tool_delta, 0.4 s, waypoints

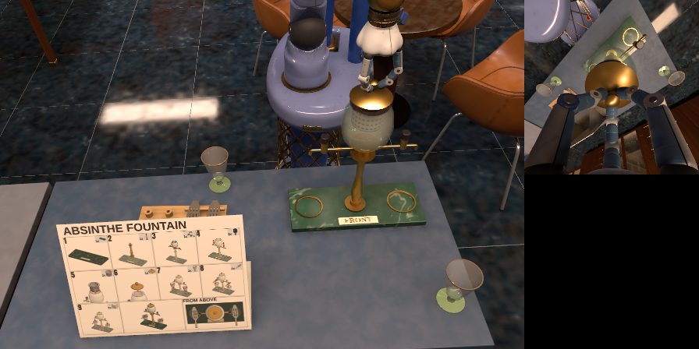R 214 613 826, 0 100 0, 34 0 -94, 16, tips 0 -15 146, 15 8 146, -14 9 146. Base. Camera 1065, -4 74 68, 100 5 0

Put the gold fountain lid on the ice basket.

R501499502500500500485t500512494i484491491m515492491 B500500500
